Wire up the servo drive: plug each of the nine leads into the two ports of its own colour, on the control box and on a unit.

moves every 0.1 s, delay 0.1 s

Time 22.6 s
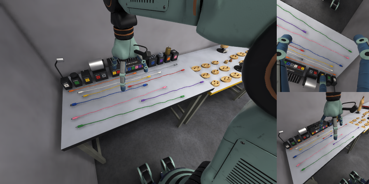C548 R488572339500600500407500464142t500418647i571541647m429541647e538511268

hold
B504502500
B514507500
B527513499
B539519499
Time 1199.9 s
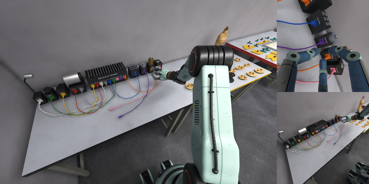C548 R531637428439541568549453573025t500481647i520512647m484510647e558547330

R463505468497484497500
R463506468498484497500
R463506467498483497500
R463505468498482497500
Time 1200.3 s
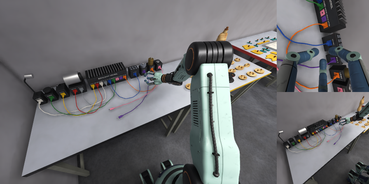C548 R515639413427546551529453584025t500481647i520512647m484510647e553543327

R463506470498482497500
R462508471498482498500
R462509472498483498500
R464508473499483498500
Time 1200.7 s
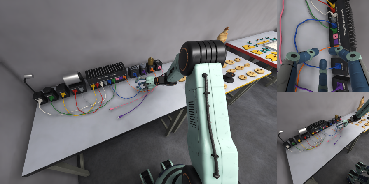C548 R499642399419550530505455589025t500481647i520512647m484510647e547542326

R463505473499482498500
R462504473499483498500
R462504472499483499500
R463505471499484499500
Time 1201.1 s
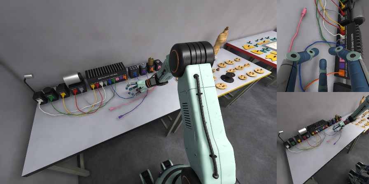C548 R482644386416553508481456588025t500481647i520512647m484510647e540543327

R463507470499485499500
R463508470500486500500
R464508471500486501500
R463508472499486500500
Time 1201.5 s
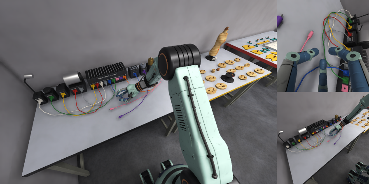C548 R466647372416554489461457581025t500481647i520512647m484510647e531545327

R463511473499486500500
R474517482500489500500
R487521492500493499500
R496518498499496499500
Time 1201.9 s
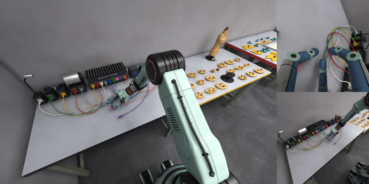C548 R453654362420554473447457573025t500481647i520512647m484510647e523551328

R500511501499498500500
R501505501500499500500
hold
R500500500
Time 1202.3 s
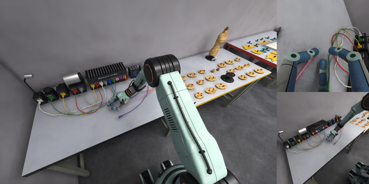C548 R452658362421554470444458572025t500481647i520512647m484510647e521556330

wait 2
R500502499500499500500
R500505498500498500500
R499508497
R499508498
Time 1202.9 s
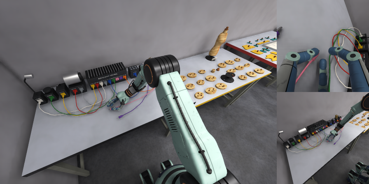C548 R452659362422554469443458571025t500481647i520512647m484510647e520557330

R500507499
R500506499
hold
R500501500
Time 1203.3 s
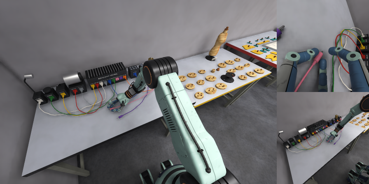C548 R452662361422554469443458571025t500481647i520512647m484510647e520559331

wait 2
R501501501
hold
R501500501
hold
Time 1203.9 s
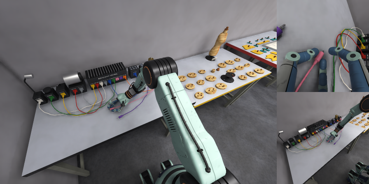C548 R452662361422554469443458571025t500481647i520512647m484510647e520559331

hold
hold
Rt500504500m502498500
hold
Rt500504500m502498500
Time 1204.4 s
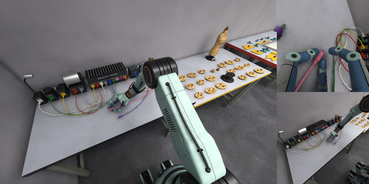C548 R453662362422554469443458571024t500483647i520512647m484509647e520559331

Rt500503500m503498500
hold
Rm503499500
Rm503499499
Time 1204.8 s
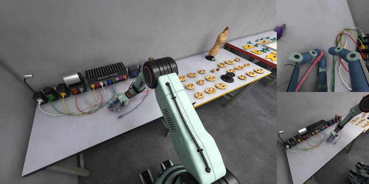C548 R453662362422554469443458571020t500486647i520512647m486508647e520559331

Rt500501499m504498498
Rt500502499m505497498
hold
Rt500503499m503496499
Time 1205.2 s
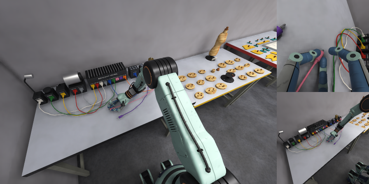C548 R453662362422554469443458571018t500486647i520512647m489507646e520559331

Rm501496499
Rm500496499
R500498500t500504498m499496498
R500497500m498497498
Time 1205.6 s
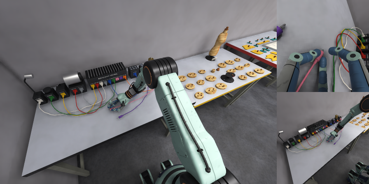C548 R453662362422554469443458571018t500486647i520512647m489506647e520559331

R501496500t500504498
R503496501m500500499
R504496502t500499501m501502501
R504497502t500497502m501503502
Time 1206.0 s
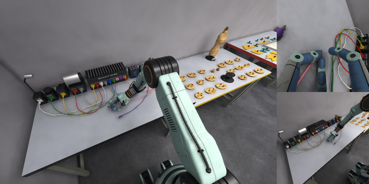C548 R453661362422554469443458571015t500490645i520512647m488504645e521558331

R503498501
hold
Rt500499500
hold
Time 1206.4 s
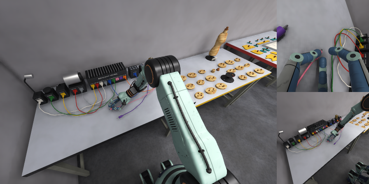C548 R454660362422554469443458571018t500487647i520512647m488507647e521557331

Rt500496500m497502500
hold
hold
hold
hold
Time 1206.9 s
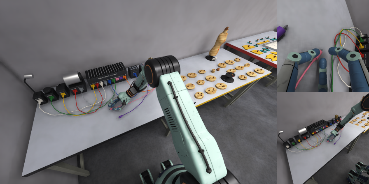C548 R454660362422554469443458571023t500483647i520512647m485509647e521557331

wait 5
R498501500
R496503499
R497505499
R498505499
R499504500
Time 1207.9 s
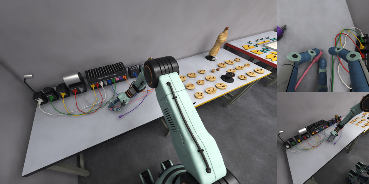C548 R453661362422554469443458571023t500483647i520512647m485509647e521558331

R500503500
R500503500
hold
hold
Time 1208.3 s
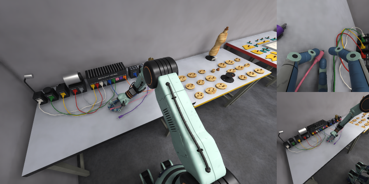C548 R453663362422554469443458571023t500483647i520512647m485509647e520560332

hold
Rt500501500m501499500
hold
Rt500501500
Rt500501500
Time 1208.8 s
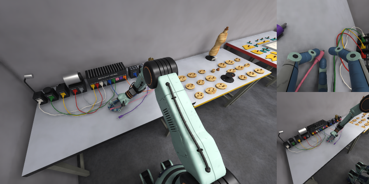C548 R453663362422554469443458571021t500484647i520512647m486508647e520560332

Rm501500500
hold
hold
hold
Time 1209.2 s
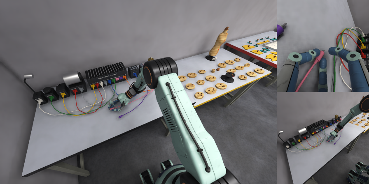C548 R453663362422554469443458571021t500484647i520512647m486508647e520560332

hold
R500499500
R500498500
R501496500
R502495501
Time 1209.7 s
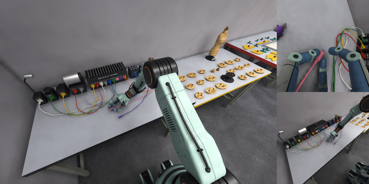C548 R453662362422554469443458571021t500484647i520512647m486508647e520559331

R504495502
R504497502
R503498501
hold
